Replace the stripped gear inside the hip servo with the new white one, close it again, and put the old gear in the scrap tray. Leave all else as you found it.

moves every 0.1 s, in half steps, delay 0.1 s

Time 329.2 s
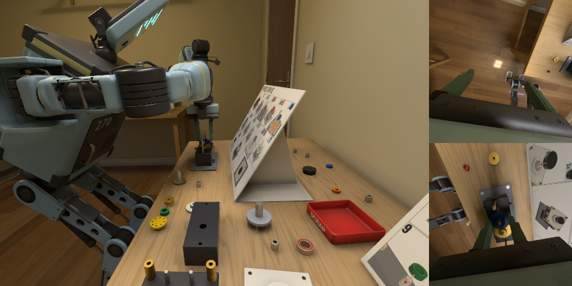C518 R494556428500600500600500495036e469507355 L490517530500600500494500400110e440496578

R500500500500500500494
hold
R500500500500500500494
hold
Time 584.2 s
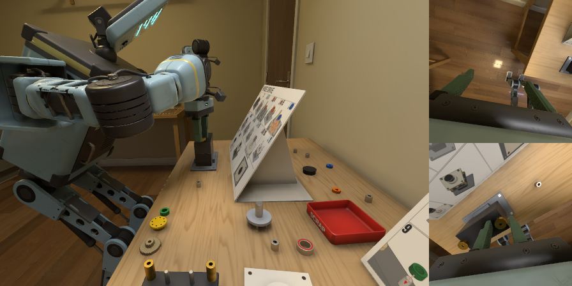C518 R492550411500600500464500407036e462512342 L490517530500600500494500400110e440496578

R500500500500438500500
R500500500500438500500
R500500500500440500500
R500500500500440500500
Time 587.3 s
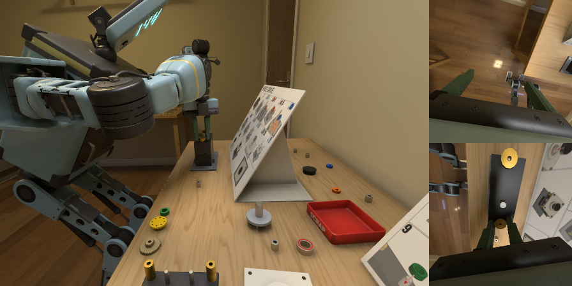C518 R492550411500600500596500529026e463512342 L490517530500600500494500400110e440496578

R500500500500500500495
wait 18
R500500500500510500500
R500500500500540500500
R500500500500568500500
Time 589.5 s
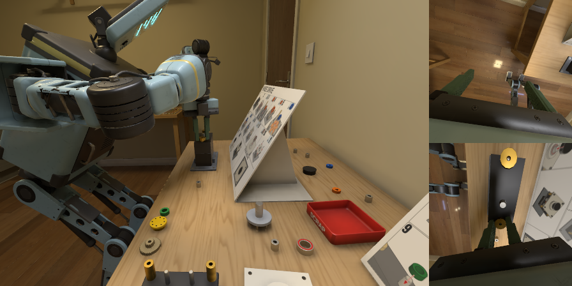C518 R492550411500600500597500526023e463512342 L490517530500600500494500400110e440496579

R500500500500578500500
R500500498500578500500
R500500498500580500500
R500500498500580500500
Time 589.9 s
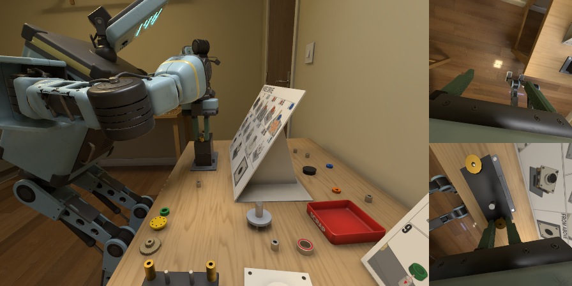C518 R492550411500600500594501465023e462513342 L490517530500600500494500400110e440496579

R500500500500580500500
R500500500500580500500
R500500500500578500500
R500500500500578500500
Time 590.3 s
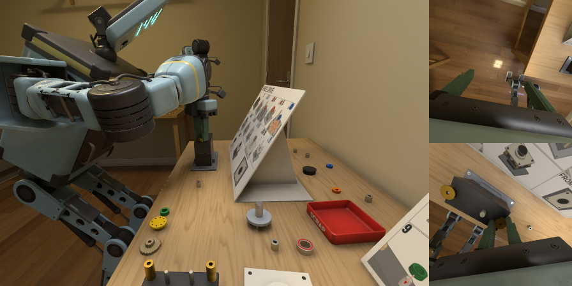C518 R492550411500600501563501423023e462514342 L490517530500600500494500400110e440496578

R500500500500580500500
R500500500500580500500
R500500500500580500500
R500500500500580500500
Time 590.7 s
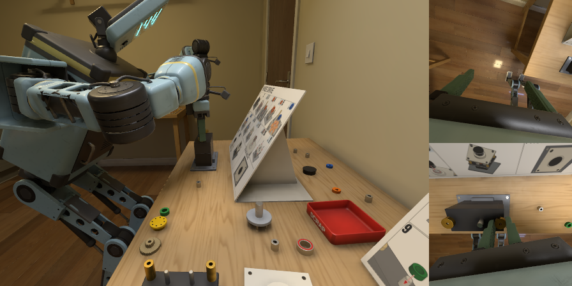C518 R492550411500600501502501400023e462515342 L490517530500600500494500400110e440496578

R500500500500578500500
R500500500500578500500
R500500500500580500500
R500500500500580500500
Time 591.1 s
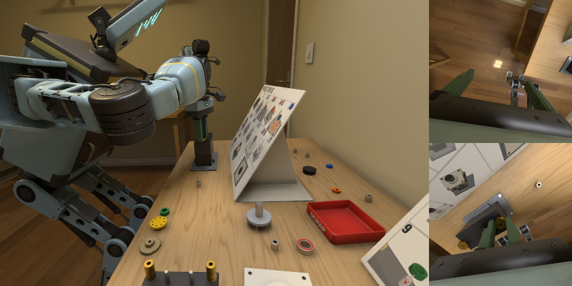C518 R492550411500600500452501412023e462515342 L490517530500600500494500400110e440496578

R500500500500580500500
R500500500500580500500
R500500500500570500500
R500500500500538500500
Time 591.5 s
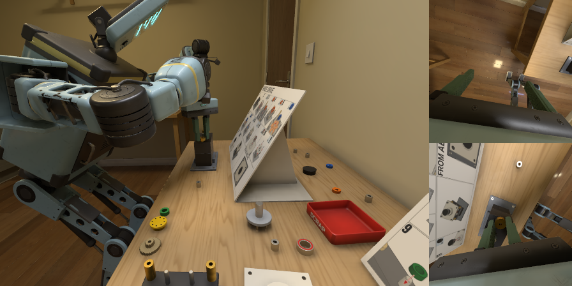C518 R492550411501600500408501461023e463517343 L490517530500600500494500400110e440496578

R500500500500512500500
hold
hold
R500500500500500500515
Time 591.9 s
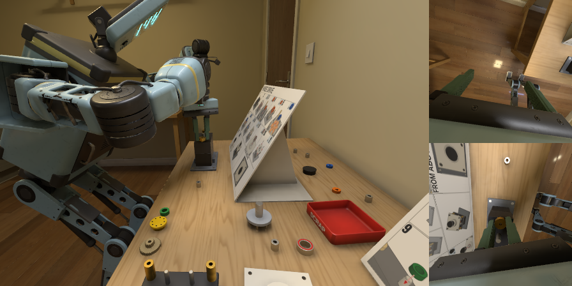C518 R492550411501600500404501472023e463517343 L490517530500600500494500400110e440496578

R500500500500500500513
hold
hold
hold
